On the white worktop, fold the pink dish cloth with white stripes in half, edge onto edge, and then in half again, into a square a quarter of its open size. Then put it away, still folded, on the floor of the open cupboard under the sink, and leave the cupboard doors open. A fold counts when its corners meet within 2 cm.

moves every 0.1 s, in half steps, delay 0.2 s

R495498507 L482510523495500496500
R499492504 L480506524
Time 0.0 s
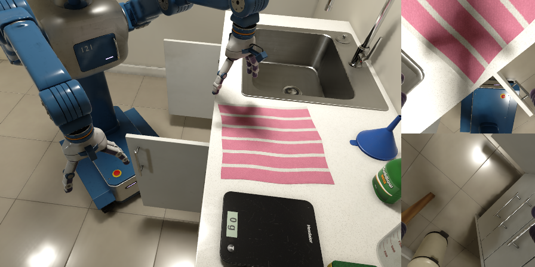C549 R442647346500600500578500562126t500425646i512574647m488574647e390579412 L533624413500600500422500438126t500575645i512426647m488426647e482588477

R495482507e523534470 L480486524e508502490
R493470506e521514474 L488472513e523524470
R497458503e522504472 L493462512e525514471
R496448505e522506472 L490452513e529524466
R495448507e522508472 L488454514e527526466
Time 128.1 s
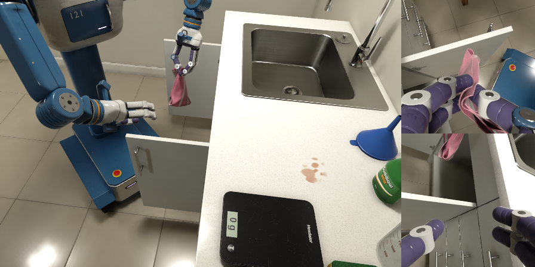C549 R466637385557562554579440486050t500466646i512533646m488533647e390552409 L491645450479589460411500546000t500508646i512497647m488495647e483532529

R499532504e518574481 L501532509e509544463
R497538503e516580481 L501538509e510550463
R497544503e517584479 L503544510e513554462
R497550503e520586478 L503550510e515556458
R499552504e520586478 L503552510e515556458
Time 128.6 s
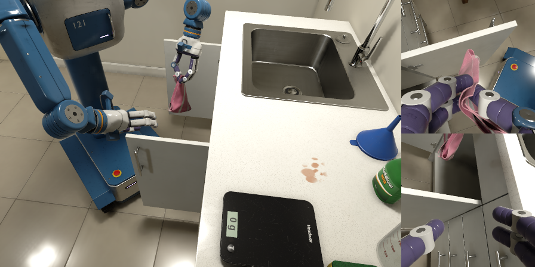C549 R466646385557562554579440486050t500466646i512533646m488533647e390560409 L491654450479589460411500546000t500508646i512497647m488495647e483540529

R499546504e518584481 L501546509e511554461
R499538502e516578483 L501536509e507550466
R497536503e516578483 L501536509e507550466
R496540505e516580483 L501540509e509552467
R497542503e516580483 L503542510e509554467
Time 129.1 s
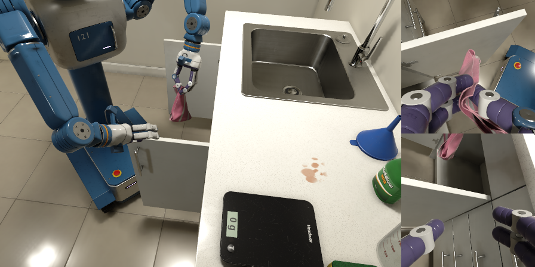C549 R467659385557562554579440486050t500466646i512533646m488533647e390572408 L491666450479589460411500546000t500508646i512497647m488495647e484552528

R499544502e516582481 L503542510e509554467
R499544504e516582481 L501544509e510554465
R499540504e516580483 L501540509e510552465
R497538503e516576483 L501538509e509550467
R497538503e516576483 L501536507e508550469
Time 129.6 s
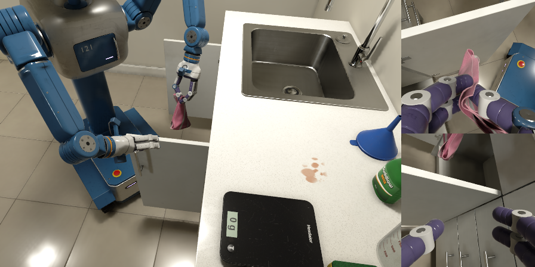C549 R467670385557562554579440486050t500466646i512533646m488533647e390584408 L491678450479589460411500546000t500508646i512497647m488495647e484563528

R497542503e516578483 L501540507e509552467
R499542504e516580483 L501540507e509554467
R499544504e516580483 L501544509e511554468
R499540504e516578483 L503540508e510552470
R497542503e516580483 L501542509e511554468
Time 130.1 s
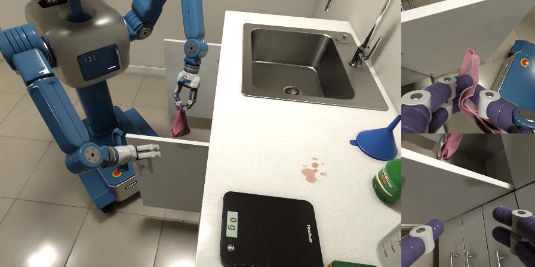C549 R467682385557562554579440486050t500466646i512533646m488533647e390595408 L491689450479589460411500546000t500508646i512497647m488495647e484575528

R497542503e516578483 L501540507e508554469
R497544501e516578483 L501542507e509554467
R499540502e515576484 L501540507e508552469
R499542504e515578484 L501542507e510554470
R499540504e515576484 L501540507e510552470
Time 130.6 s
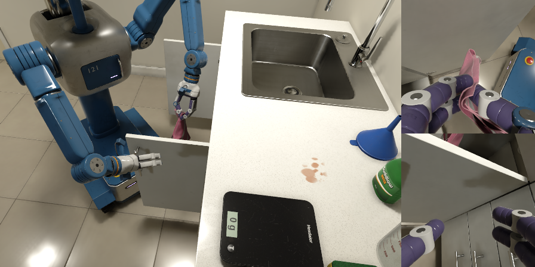C549 R466693385557562554579440486050t500466646i512533646m488533647e390607408 L491701450479589460411500546000t500508646i512497647m488495647e484586528

R497542503e516576483 L501542507e510552470
R497542503e515576484 L501542507e510552470
R497542503e515576484 L501540507e507552471
R499540502e515576484 L500540506e507552471
R499540502e515576484 L500540506e509552471
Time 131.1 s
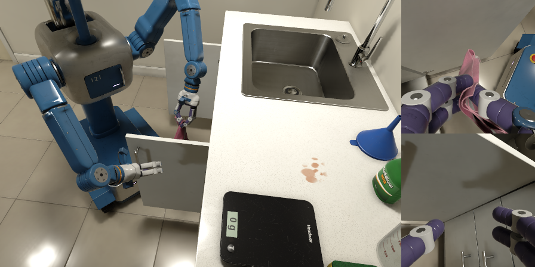C549 R466705385557562554579440486050t500466646i512533646m488533647e390619408 L491713450479589460411500546000t500508646i512497647m488495647e484598527

R499542504e515576484 L501542507500500500500e510552470
R497540503e515574484 L501540507e509552471
R497540503e513574484 L501540507e509550471
R497540501e513574484 L500540506e509550471
R499538502e514572486 L501538507e507550473
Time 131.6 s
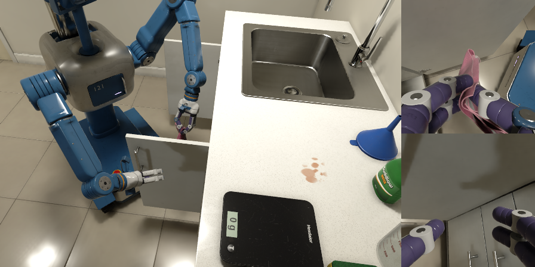C549 R466716385557562554579440486050t500466646i512533646m488533647e390630408 L491724450479589460411500546000t500508646i512497647m488495647e484609527

R499534504e512570487 L501532507e503548475
R499526504e511564489 L501524507e502544479
R499516504e512554487 L500516506e503532475
R497510503 L500510506e509522473
hold
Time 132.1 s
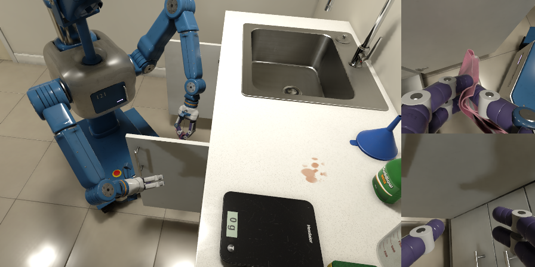C549 R467725385557562554579440486050t500466646i512533646m488533647e390641408 L491733450479589460411500546000t500508646i512497647m488495647e483619528

R497500501
hold
hold
hold
hold
hold
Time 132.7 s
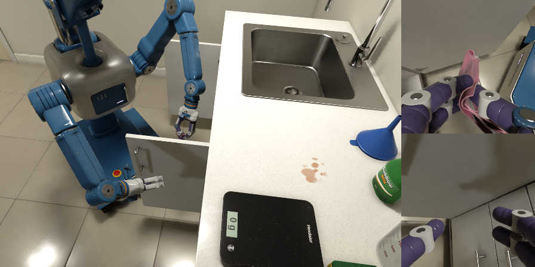C549 R466726385557562554579440486050t500466646i512533646m488533647e390642408 L491734450479589460411500546000t500508646i512497647m488495647e482621528

hold
hold
R499502504 L501502507
R499510504e514540486 L501510507e511520472
R499518504e514550486 L502518505e509530473
R499526502e512560486 L502524505e507536473
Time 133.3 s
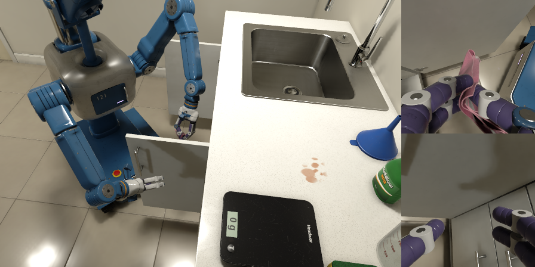C549 R466726385557562554579440486050t500466646i512533646m488533647e390642408 L491734450479589460411500546000t500508646i512497647m488495647e483621528

R499532502e512566486 L500532504e507542473
R497542503e513572484 L500540506e509550471
R497548503e513576484 L500548506e513554468
R497552501e516578483 L502552505e515556467
R499550502e515576484 L502550505e513554468
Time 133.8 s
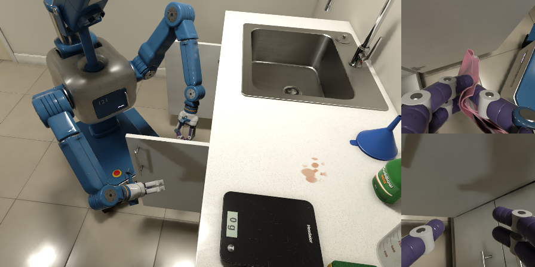C549 R467735385557562554579440486050t500466646i512533646m488533647e390651408 L491742450479589460411500546000t500508646i512497647m488495647e483629527

R499546502e514574486 L502544505e509552471
R499540504e512570486 L500538506e508550475
R499540504e512572486 L500540506e508550475
R499540502e512570487 L500540504e508550475
R497540501e512570487 L500540504e509550473
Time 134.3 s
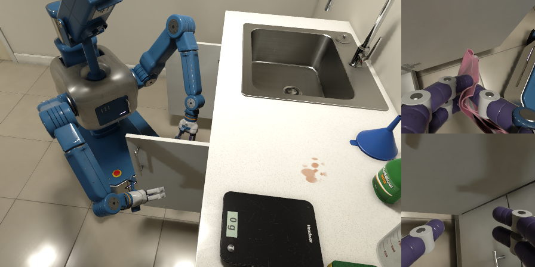C549 R467747385557562554579440486050t500466646i512533646m488533647e391663408 L491755450479589460411500546000t500508646i512497647m488495647e484641526

R497538503e512568487 L500538504e508550475
R497542503e512570487 L502542505e510552476
R499542502e512572487 L502540505e507552477
R499542502e512572487 L500540504e507552477
R499544502e512572487 L500544504e508554475
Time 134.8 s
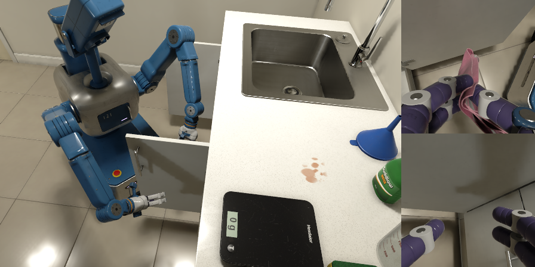C549 R466759385557562554579440486050t500466646i512533646m488533647e391674408 L491766450479589460411500546000t500508646i512497647m488495647e484653526

R499542502e512570487 L500542504e510552476
R499544502e512570487 L500542504e510552476
R497540503e512568487 L500538504e509550478
R497538503e509566489 L500538504e509550478
R499538502e511566489 L500540504e509550478
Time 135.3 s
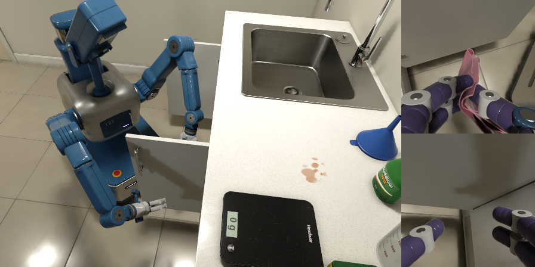C549 R467770385557562554579440486050t500466646i512533646m488533647e391686407 L491778450479589460411500546000t500508646i512497647m488495647e483664526

R499540502e512568487 L500542504e509552478
R499544502e512570487 L500542504e509554478
R497540501e509568489 L500540504e508552480
R497540501e511568489 L500540504e508552480
R499542502e511568489 L501542503e509552478
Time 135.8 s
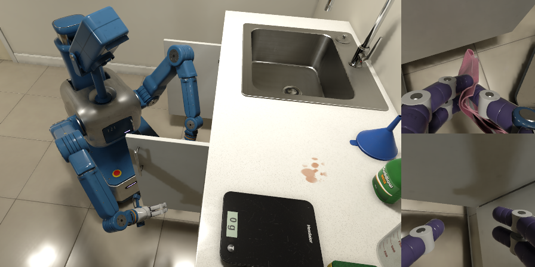C549 R467781385557562554579440486050t500466646i512533646m488533647e391697407 L491789450479589460411500546000t500508646i512497647m488495647e483675526

R499542502e512568487 L501542503e509552478
R499542502e512568487 L500542504e509552478
R499542502e511568489 L500540504e510552480
R499538502e509566489 L501538503e507550481
R497532501e507562492 L501532503e504548484
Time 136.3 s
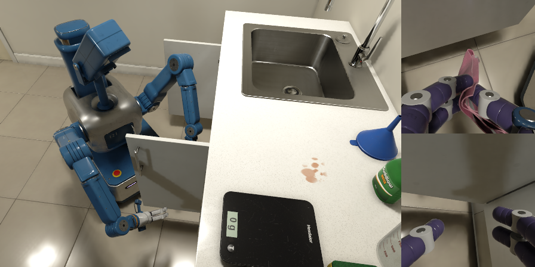C549 R466793385557562554579440486050t500466646i512533646m488533647e391709407 L491800450479589460411500546000t500508646i512497647m488495647e483687525

R497524501e507554492 L500524504e503542486
R499516502e508544490 L500514504e506528485
L501506503
hold
hold
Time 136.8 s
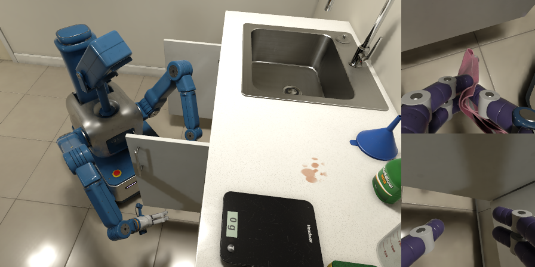C549 R466801385557562554579440486050t500466646i512533646m488533647e391718408 L491808450479589460411500546000t500508646i512497647m488495647e482696526

hold
hold
hold
L511492500500498500500
L521484496497496501500
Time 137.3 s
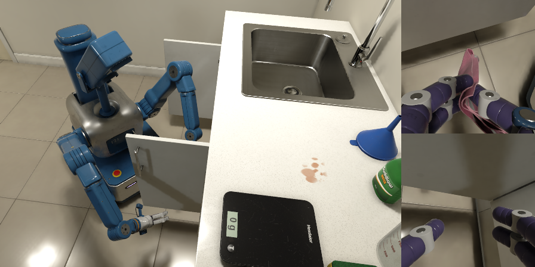C549 R467801385557562554579440486050t500466646i512533646m488533647e391718408 L491809450479589460411500546000t500508646i512497647m488495647e482696526

L532474491497492501500
L541466489499490502500
L552460489500488500500
L565454489500484500500
L570450492502480501500
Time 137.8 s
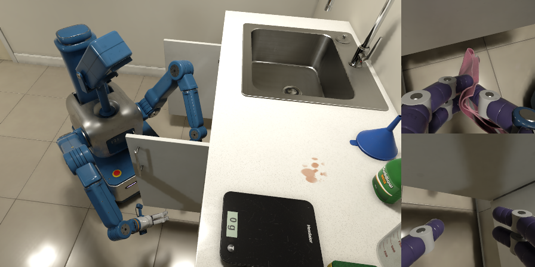C549 R467801385557562554579440486050t500466646i512533646m488533647e391718408 L499803447480589458408499540000t500508646i512497647m488495647e484697528

L575448496503478499500
L578448499503474499500
L581450502501472496500
L579454506501468496500
L581456509501464498500
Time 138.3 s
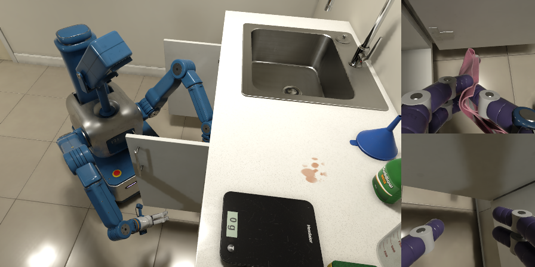C549 R467801385557562554579440486050t500466646i512533646m488533647e391718408 L518790445489589456402499522000t500508646i512497647m488495647e486698533

L577460512501462498500
L576468515499462497500
L572476520499462497500
L569484526498462499500
L566494533498462499500
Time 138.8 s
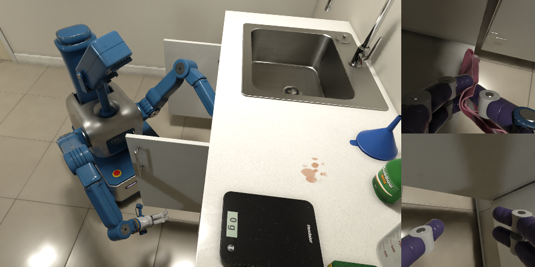C549 R467801385557562554579440486050t500466646i512533646m488533647e391718408 L539780448505589455401500490000t500508646i512497647m488495647e489700536

L570502541501460498500
L570508545501460496500
L572510551503462493500
L572510553506466491500
L573506553509470489500
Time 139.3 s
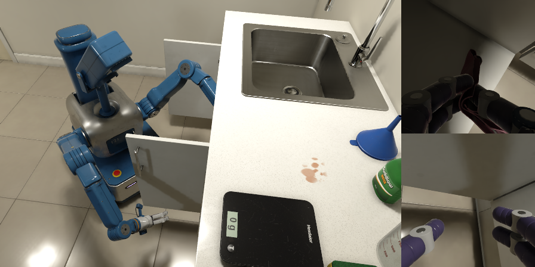C549 R467801385557562554579440486050t500466646i512533646m488533647e391718408 L558780457520589459410500457000t500508646i512497647m488495647e494706542

L571506554512474487500
L571506554513478484500
L565504552515480484500
L560504550515484484500
L549504544515486484500
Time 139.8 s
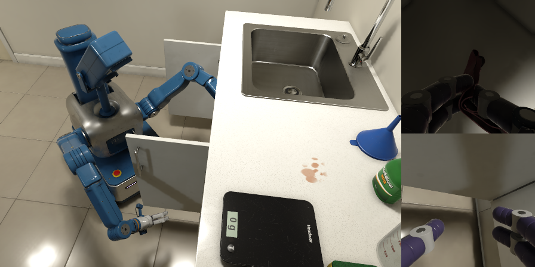C549 R467801385557562554579440486050t500466646i512533646m488533647e391718408 L578782471538588473424513437000t500508646i512497647m488495647e498711544

L539504537514490486500
L528500526512492492500
L520500521509494495500
L508498512504498495500
hold
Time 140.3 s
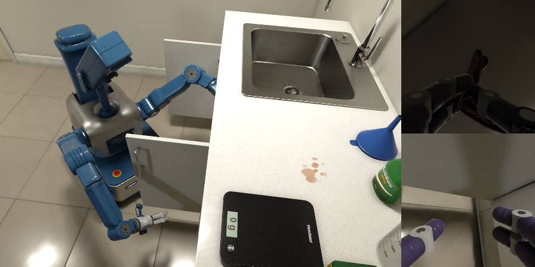C549 R467801385557562554579440486050t500466646i512533646m488533647e391718408 L590783481549586487432527432000t500507645i512497647m488495647e501713542

hold
hold
hold
hold
hold
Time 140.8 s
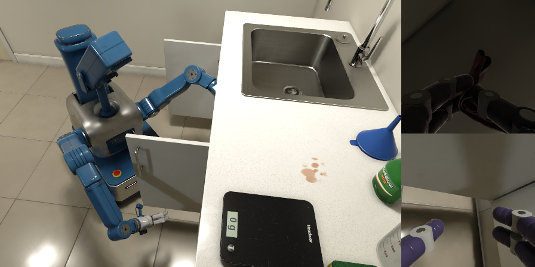C549 R467801385557562554579440486050t500466646i512533646m488533647e391718408 L591783481550586488433529432000t500507645i512497647m488495647e501714542

hold
hold
L494510498
L491522494500502500500
L489536489
